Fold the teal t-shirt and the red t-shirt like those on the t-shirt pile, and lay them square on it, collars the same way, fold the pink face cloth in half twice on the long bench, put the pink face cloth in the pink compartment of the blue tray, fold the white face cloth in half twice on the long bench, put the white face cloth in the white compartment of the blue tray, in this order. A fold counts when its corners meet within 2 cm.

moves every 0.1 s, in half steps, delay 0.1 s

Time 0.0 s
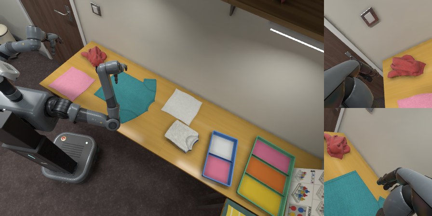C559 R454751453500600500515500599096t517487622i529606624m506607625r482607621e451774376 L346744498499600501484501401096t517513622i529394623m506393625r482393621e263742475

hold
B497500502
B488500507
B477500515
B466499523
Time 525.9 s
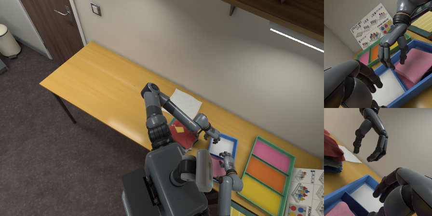C559 R637805331501589545514455588028t517524624i526569624m506569624r485569621e600768206 L617791358514599496407514535036t517480623i526427624m506427624r485427621e508723403

R497518499
R497524499
R499526498
R500526500
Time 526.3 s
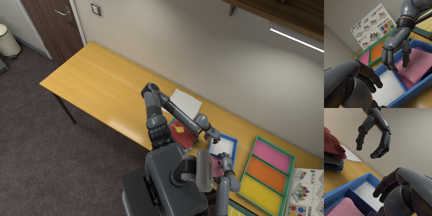C559 R636809330501589546515455588028t517525624i526569624m506569624r485569621e597770206 L617791358514599496407514535036t517480623i526427624m506427624r485427621e508723403

R500524500
R500520500
R502514499500502500500
R501508497
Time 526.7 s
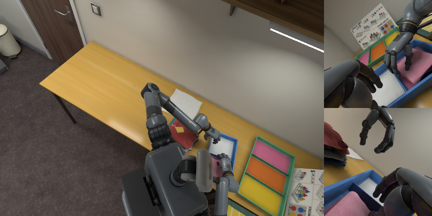C559 R636814330501589546515455588027t517525623i526569624m506569624r485569621e597770207 L617791358514599496407514535036t517480623i526427624m506427624r485427621e508723403

R502504495498504501500t500499500
R506502493497506499500t500498500
R507502491497508499500t500497500i500501500m500501500r500501500
R504502488496510501500t499496500
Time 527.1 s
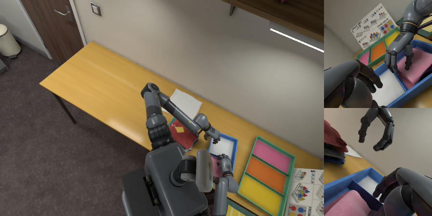C559 R637814329503590544518456588026t517526623i526569624m506569624r485569621e595771207 L617791358514599496407514535036t517480623i526427624m506427624r485427621e508723403

R504502488496510501500t499496501
R504502488496510501500t499496501
R507500489496510501500t499496501
R505502492498508501500t499495501
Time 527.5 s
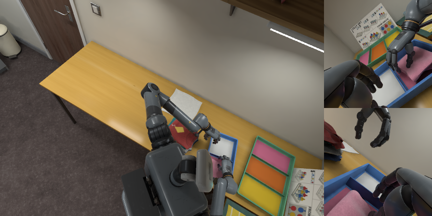C559 R638814327505591542525458587028t517525623i526570625m506570624r485570621e590773207 L617791358514599496407514535036t517480623i526427624m506426624r485427621e508723403

R504502494
R501500497500502500500
hold
R500502500
